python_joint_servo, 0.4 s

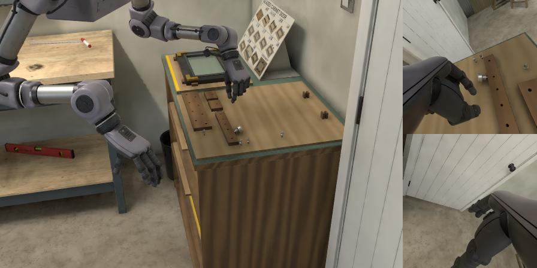R joints -42 14 136 0 -58 8, 257 -318 173, -1 -10 -99, 100 5 -2, 96, tips 15 -12 123, 26 105 124, 5 106 125, -16 106 122, -40 102 103. L joints -20 27 116 47 -66 -35, 330 301 108, -9 -2 -100, -73 69 5, 8, tips 15 -30 124, 22 -63 126, 5 -43 74, -11 -40 66, -27 -38 60. Torso joints 678. Base. Camera 752 -1152 843, -31 81 -51, 94 33 -4
right.servo_j([-0.734, 0.245, 2.375, -0.001, -1.013, 0.143])
right.gripper.move(0.096)
right.move_thumb(0.015, -0.012, 0.123)
right.move_index(0.026, 0.105, 0.124)
right.move_middle(0.005, 0.106, 0.125)
right.move_ring(-0.016, 0.106, 0.122)
right.move_little(-0.040, 0.102, 0.103)
left.servo_j([-0.354, 0.467, 2.020, 0.824, -1.158, -0.607])
left.gripper.move(0.008)
left.move_thumb(0.015, -0.030, 0.124)
left.move_index(0.022, -0.063, 0.126)
left.move_middle(0.005, -0.043, 0.074)
left.move_ring(-0.011, -0.040, 0.066)
left.move_little(-0.027, -0.038, 0.060)
torso.move(0.678)
base.move(0.000, 0.000, 0.000)

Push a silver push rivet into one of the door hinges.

right.servo_j([-0.735, 0.248, 2.375, 0.001, -1.010, 0.146])
left.servo_j([-0.396, 0.117, 2.063, 0.625, -1.299, -0.942])
left.gripper.move(0.009)
left.move_index(0.022, -0.064, 0.126)
left.move_little(-0.027, -0.037, 0.059)
base.move(0.000, 0.000, -0.001)
